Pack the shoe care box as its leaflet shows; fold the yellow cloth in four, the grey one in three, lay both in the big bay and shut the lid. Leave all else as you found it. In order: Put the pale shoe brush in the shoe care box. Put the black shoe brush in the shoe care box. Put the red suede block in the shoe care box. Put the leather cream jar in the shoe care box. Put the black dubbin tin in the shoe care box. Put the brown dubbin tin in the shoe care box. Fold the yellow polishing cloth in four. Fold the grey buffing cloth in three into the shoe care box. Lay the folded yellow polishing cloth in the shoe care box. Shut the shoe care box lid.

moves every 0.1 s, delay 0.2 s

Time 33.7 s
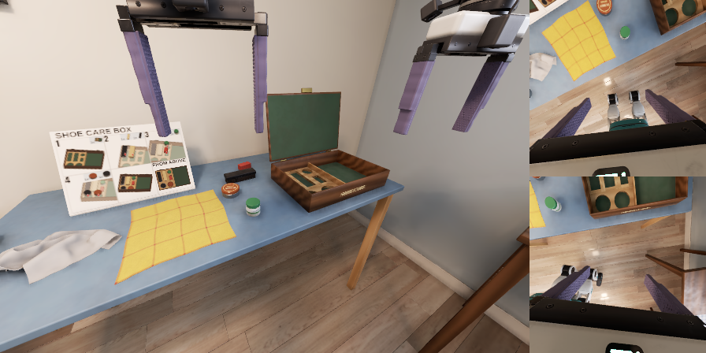C528 R585524339500600500599500515128e598490273 L482519317500600500599500515128e450480255 E492528

hold
R500498500 L500498500
R500493500e500492500 L500493500e500492500
R500485500e501484500 L500486500e499484500
R500479500e500480500 L500479500e500480500
R500475500e497479501 L500474500e503481502
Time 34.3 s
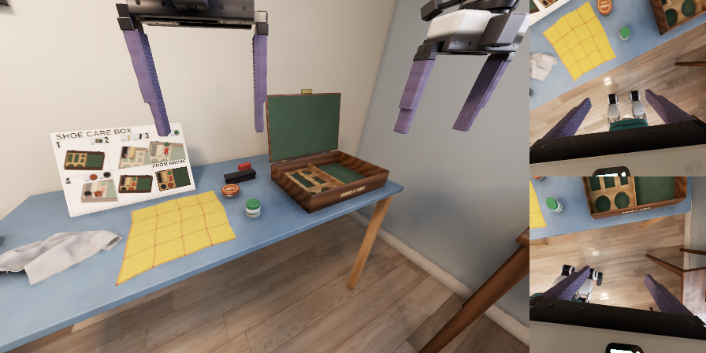C528 R585523339500600500599500515128e597491273 L482519317500600500599500515128e450481255 E492528

R500475500e497478501 L500475500e502481502
R500479500e499479500 L500479500e500480501
R500480500e500480500 L500480500e500480500
R500480500e500480500 L500480500e500480500
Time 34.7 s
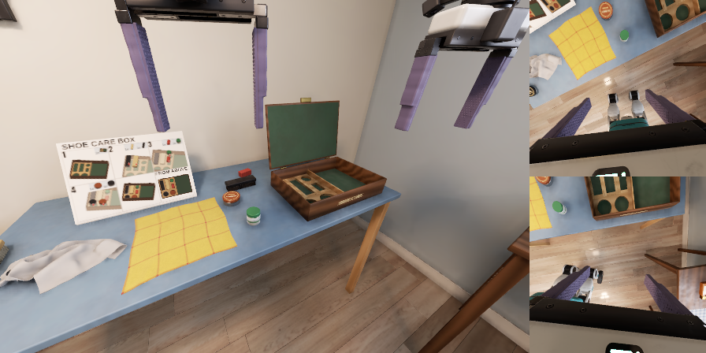C528 R585522339500600500599500515128e596489273 L482517317500600500599500515128e451480256 E492528

R500481500e501480500 L500481500e500480500
R500481500e501480500 L500481500e500480500
R500480500e500480500 L500480500e500480500
R500481500e500480500 L500481500e500480500
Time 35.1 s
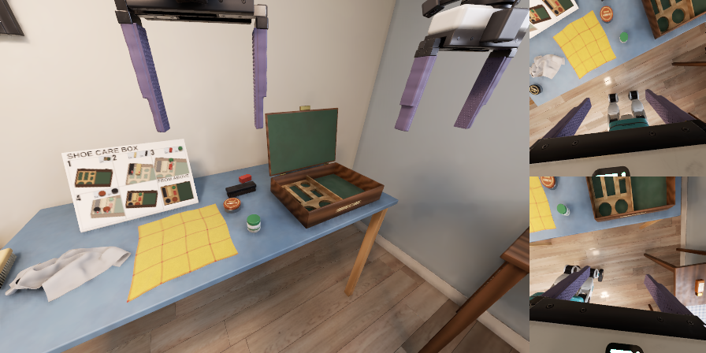C528 R585522339500600500599500515128e596489273 L482517317500600500599500515128e451480256 E492528

R500483500e502481499 L500483500e499480499
R500488500e505484499 L500488500e497479497
Re504491499 L500495500e498488498
hold
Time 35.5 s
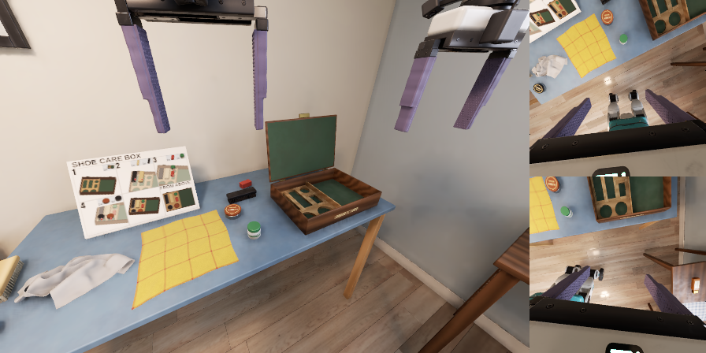C528 R585523339500600500599500515128e597490273 L482518317500600500599500515128e450480256 E492528

hold
hold
hold
E502500
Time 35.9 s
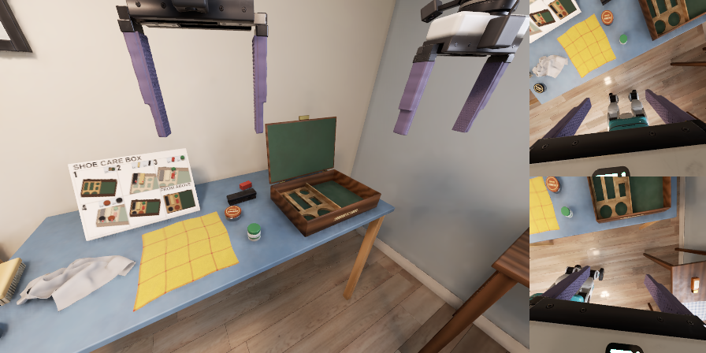C528 R585524339500600500599500515128e598490273 L482519317500600500599500515128e450480255 E492528

E519505
E548512
E578519
E594522
E589521
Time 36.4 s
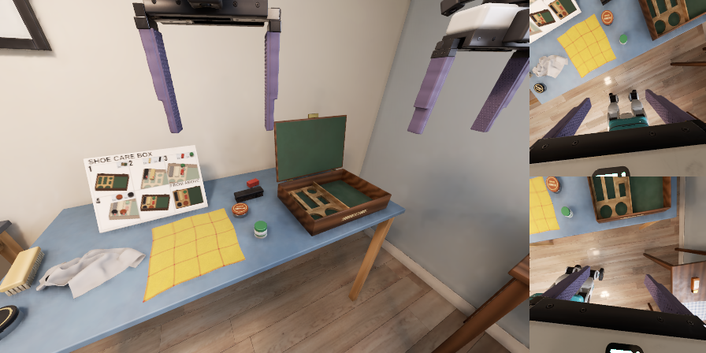C530 R597523328500600500600500503128e602489261 L492518319500600500600500503128e454479261 E498530

E563515
hold
hold
hold
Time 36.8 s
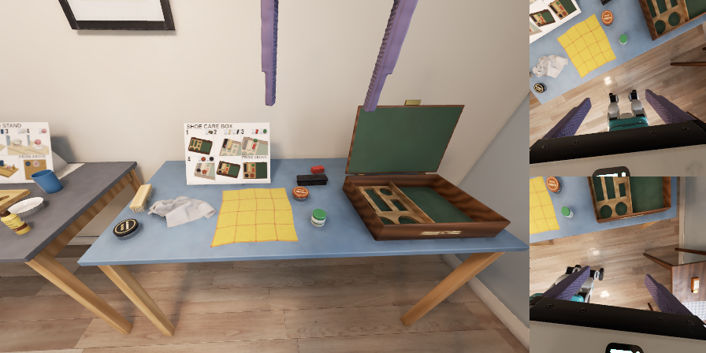C535 R626521289500600500595500468128e608487225 L525516317500600500595500468128e468477276 E519535

hold
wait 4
R502499499
R504498497501501499500
R505497495501502498500
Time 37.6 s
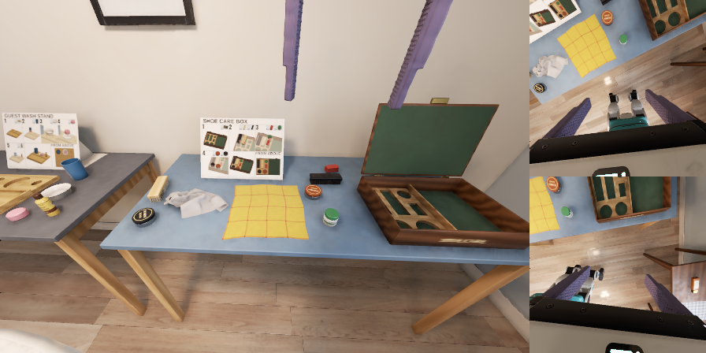C535 R628521286500600500594500466128e608487222 L527516316500600500594500466128e470477277 E520535

R507496492502502498500
R510495490503503498500e500496486
R512494488503504498500e499495485
R512493486503504497500e500495483
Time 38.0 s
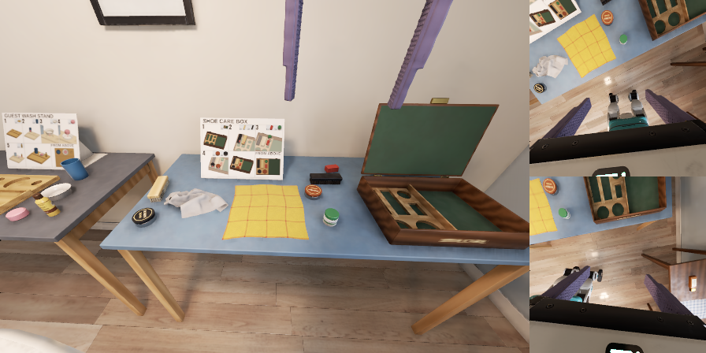C535 R631519283503600503593499463128e608486217 L527516316500600500594500466128e470477277 E520535

R514494484503504497500e501496480
R516495482503505497500e500498478
R517496480504505497500e500499475
R517496478505506497500e501500472
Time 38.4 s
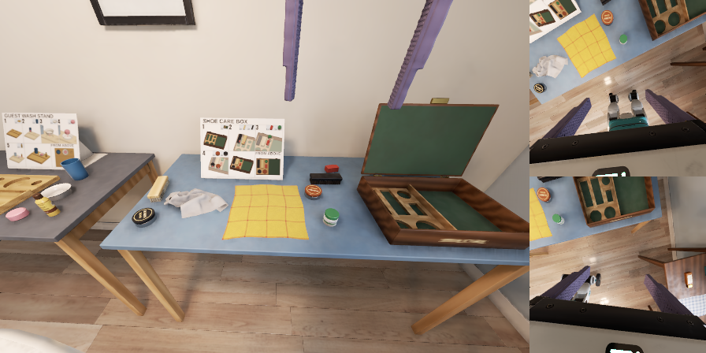C535 R637517276507600507590497457128e609485208 L527516316500600500594500466128e470477277 E520535

R517498476505506498500e501501471
R518501475505506498500e501502470
R518503474505506498500e501505469
R517506474506505499500e501508468
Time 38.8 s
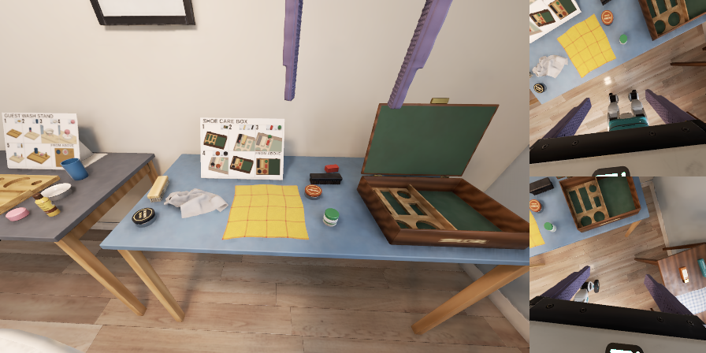C535 R644516268511599513586497450128e609485199 L527516316500600500594500466128e470477277 E520535

R515509475506505500500e501510468
R514512476506505501500e502512468
R512516478506504502500e502515469
R510520481507503502500e502518470
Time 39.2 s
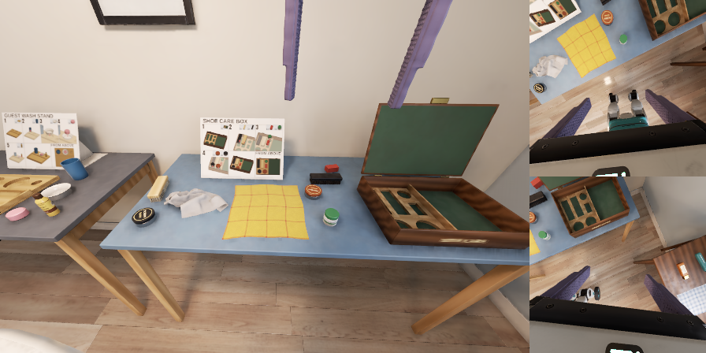C535 R652519255514596522581502442128e610490180 L527516316500600500594500466128e470477277 E520535

R507523484507503502500e502521471
R503526488507502503500e503523473
R500529493507501505500e504525476
R496532495506501507500
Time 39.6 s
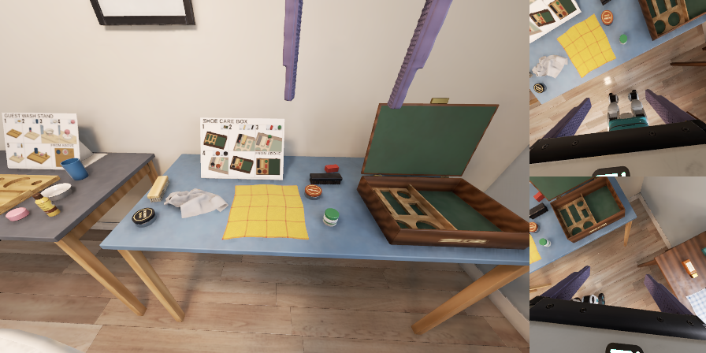C535 R656528247512594533578511439128e611499167 L527516316500600500594500466128e470477277 E520535

R492538495504503509500
R488543496501505511500e508532487
R483545497498505512500e511534492
R479545501497504512500e511533496
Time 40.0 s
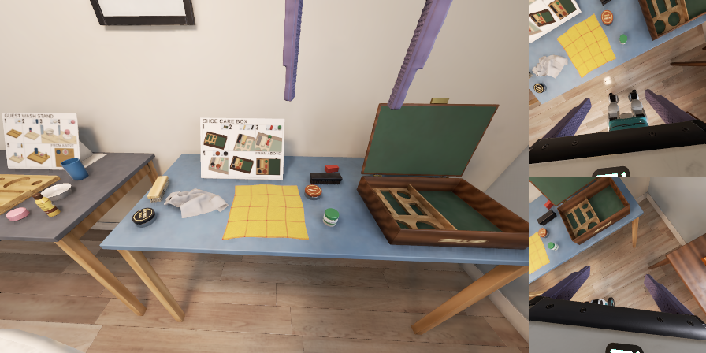C535 R653544245503591540574526437128e614513159 L527516316500600500594500466128e470477277 E520535

R475543505496503512500e511532500
R470540509496501511500e512530505
R467536512495500510500e512528508
R466532514495499509500e512526511
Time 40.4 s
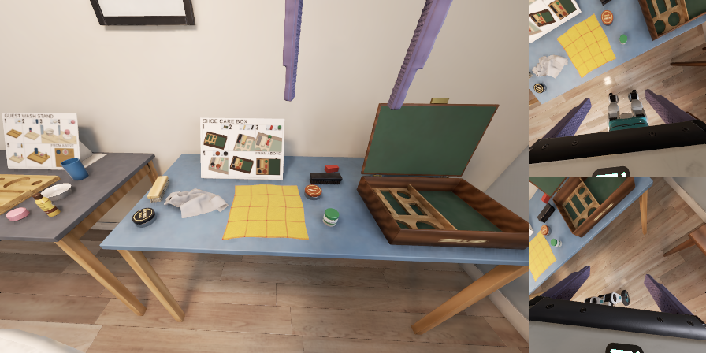C535 R643564246488592537564536432128e619527158 L527516316500600500594500466128e470477277 E520535

R465527515495497507500e512522514
R464523514494496505500e512518516
R464520513494496503500e512515518
R466517512494496501500e511511518
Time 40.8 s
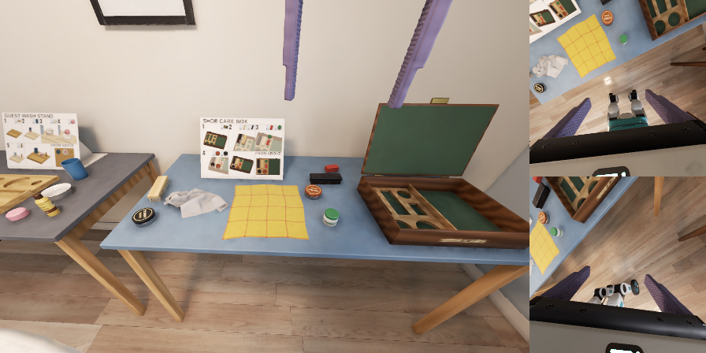C535 R628578252476593529562538431128e624537164 L527516316500600500594500466128e470477277 E520535

R468514510495496500500e510508519
R470511508495496499500e508506519
R472509505495496498500 Le499498501
R475508503495496497500
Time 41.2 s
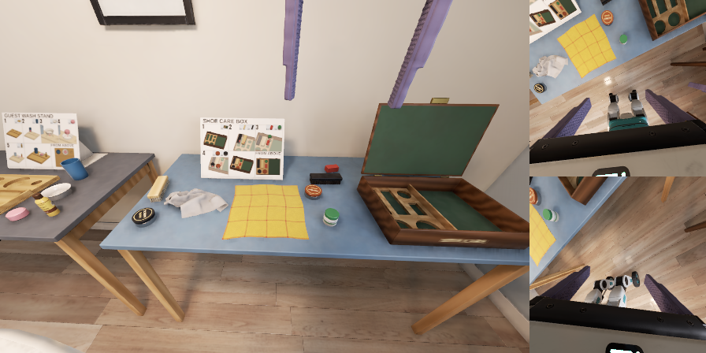C535 R613584257474595519565532432128e628540173 L527515316500600500594500466128e470478277 E520535

R479507502495496496500
R482506500496497495500
R485505499496497495500e504499515
R488504498497497495500e503498514
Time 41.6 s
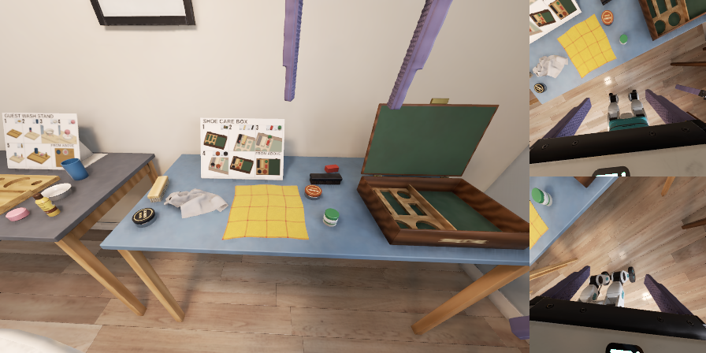C535 R602588259479597510571523433128e631540181 L527516316500600500594500466128e470477277 E520535

R490503497497498494500e502490510 Le499499500
R492503496497499494500e500488508
R493502495497499493500e501486509
R495502494497499492500e500484509
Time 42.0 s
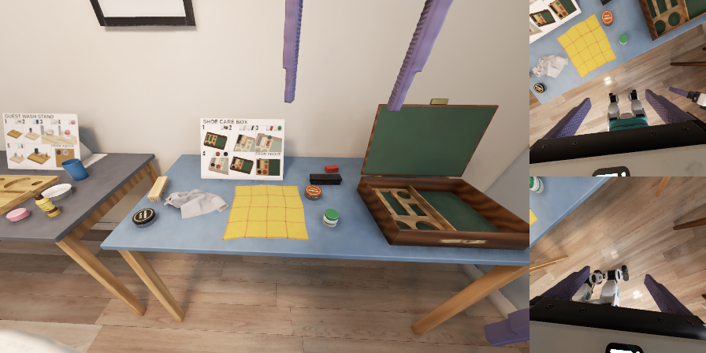C535 R597591258486599506575515435128e632539185 L527516316500600500594500466128e469477277 E520535

R497501494497500494500
R498501495498500496500
R499501497499499497500
R499501498499500497500
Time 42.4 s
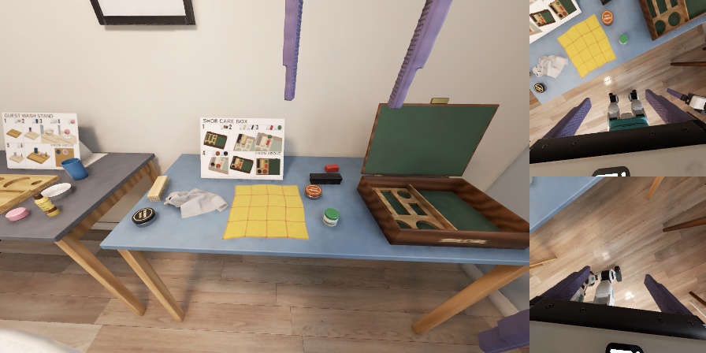C535 R595591256495600501576504435128e632534189 L527516316500600500594500466128e470477277 E520535

R500501498499500498500
R500500499500500499500
R500500499500500499500
hold
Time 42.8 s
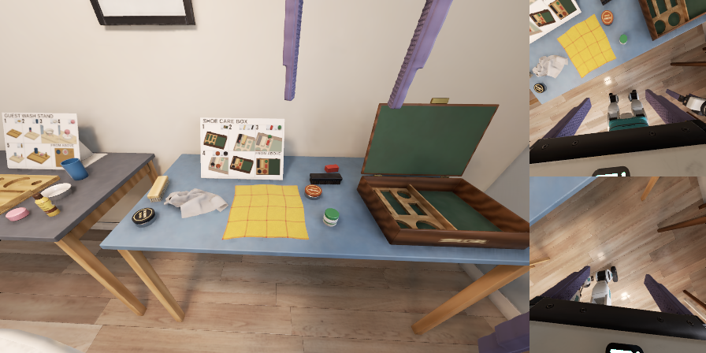C535 R595591255499600500576501435128e632533189 L527516316500600500594500466128e470477277 E520535

hold
R494503510501500500495e499487511 L492508500500495500494
R487505521502500499486e500479524 L482517499500490500483e468489501
R482506531503500497500 L470526498500485500500e453490507
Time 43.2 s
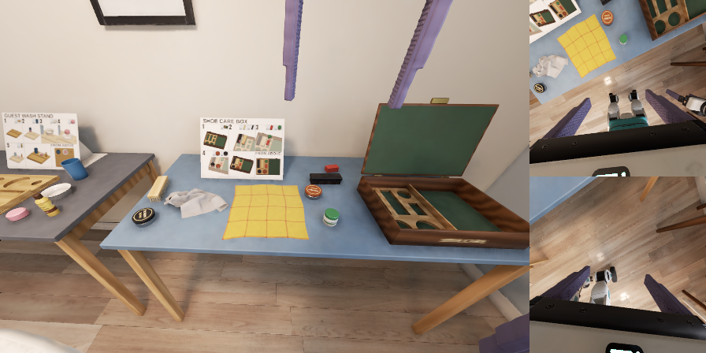C535 R595591254500600500576500435128e632533190 L527516316500600500594500466128e470477277 E520535

R478509537503499497488 L464532497500482500475e447495510
R480508534503499498500 L466532497500483500500e451501511
R483506528503500499492 L470528497499484500487e459505512
R483507529504500499500 L474524496499486500500e464508513
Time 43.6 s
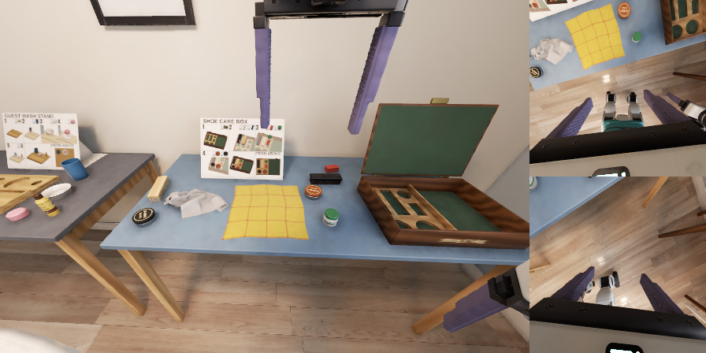C535 R588595267504600503577499436108e631522206 L516527315500600500599500487109e451473279 E520535

R482508532504499498495 L475523497500487500491e467511514
R483507530503499498500 L472526498500486500500e465515516
R484506527503500498492 L470528498499484500494e464520517
R483506528503500498500 L473525497499485501500e468521516
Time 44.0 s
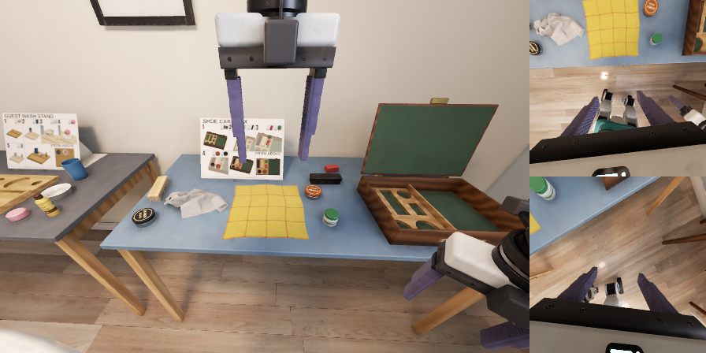C535 R579598282507599508577500436095e625516226 L502540314501600501599499512087e429479287 E520535

R482507531503500498495 L476522497500487501491e473518511
R483507530503500499500 L474525498500486500500e471520508
R484506527503499499497 L470528498500484500494e469521505
R483506528504499498500 L472525497499486500500e472522505
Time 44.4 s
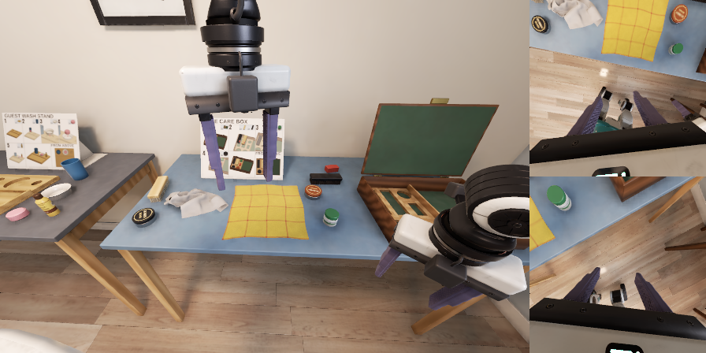C535 R571601295510599511577499436082e617514241 L490552313500600501594500534072e415488292 E520535

R482507530504500498500 L476522497499488500495e476520503
R483507530503500498500 L474525498500486501500e475519499
R483507529503499498500 L471528497500484501500e472526500
R481507532504499498500 L472526497500485500500e473527499
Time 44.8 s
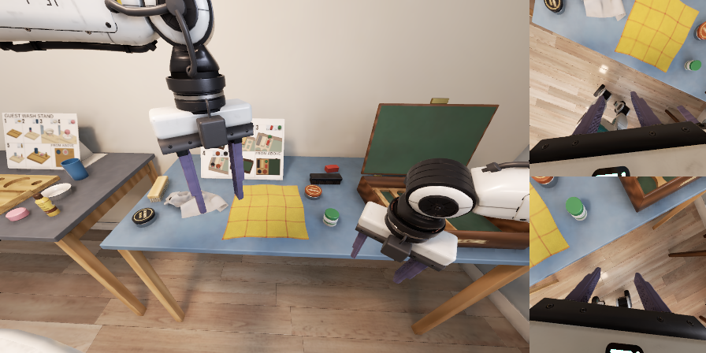C535 R564604308513598516577500437079e608515253 L478563312501600500584499554061e403497293 E520535

R479508535504499497500 L475523498500487500500e476523496
R482507530503500498500 L474524498500487500500e476528495
R487505521502500499500 L470528497499485501500e473534493
R494502511 L467531496499482501500e471540489
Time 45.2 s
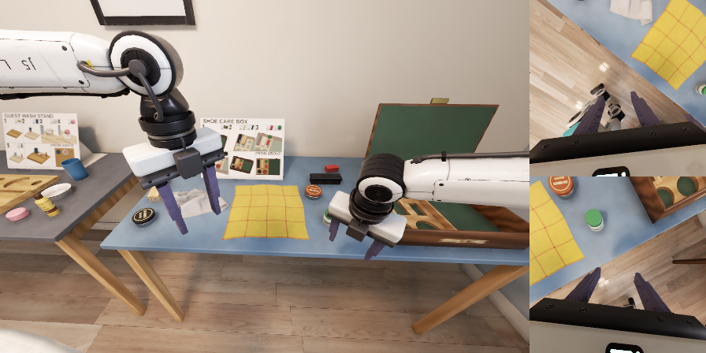C535 R555608322517596520578500437079e597518264 L466575311501600501570499572061e391510291 E520535

L466532497500482500500e471543483
R500500501501500500500 L472526497500485500500
L481517498500490501500
L491509499500495501500
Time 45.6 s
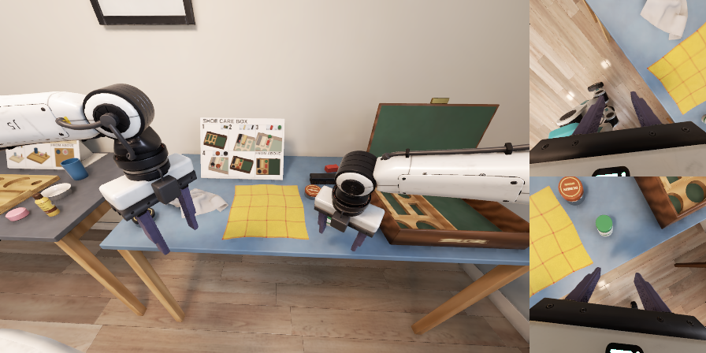C535 R553609327517596521578500437079e594519266 L451588309501600500549500587061e379527284 E520535

hold
hold
hold
B500500502
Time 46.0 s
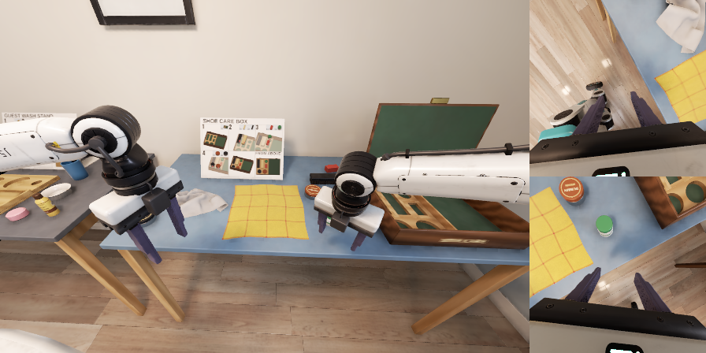C535 R552609327517596522578500437079e594519266 L448591309501600500542500591061e377530283 E520535

B500500510
B500500520
L499500500 B500500531
R499500500 B500500541
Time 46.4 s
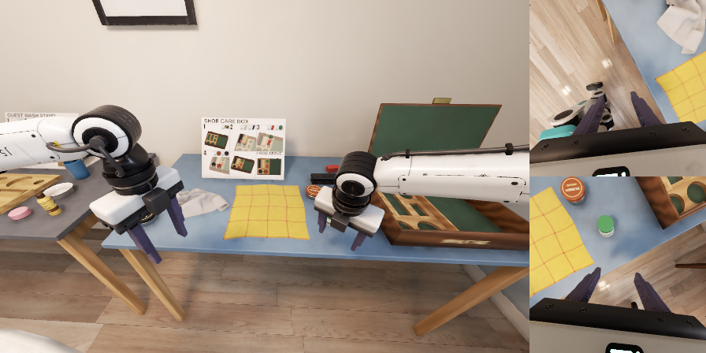C535 R552609327517596522578500437079e594519267 L448591309500600500543500590061e376530282 E520535

L499500500 B500500550
R499500500 B500500557
B500500564
B500500569
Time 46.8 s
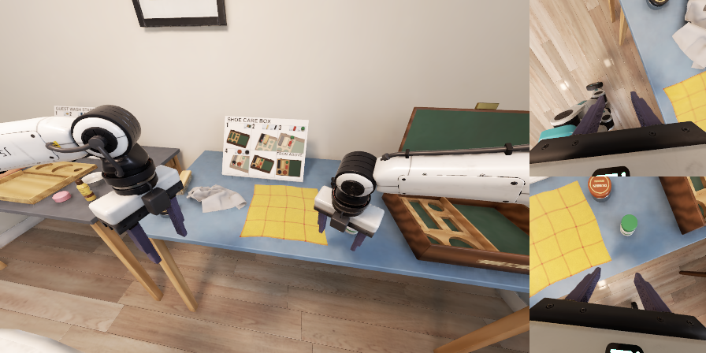C535 R552609327517596522578500437079e593519268 L447591309500600500543500590061e375530280 E520535

R499500500500499500500 B500500573
L499500499 B500500576
B500500577
B500500577
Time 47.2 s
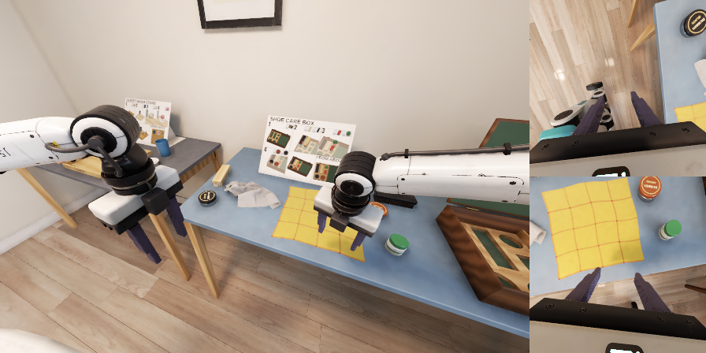C535 R552609327517596522578500438079e592519269 L447591309501600500543500590061e375530279 E520535

B500500575
B500500571
B500500567
B500500561
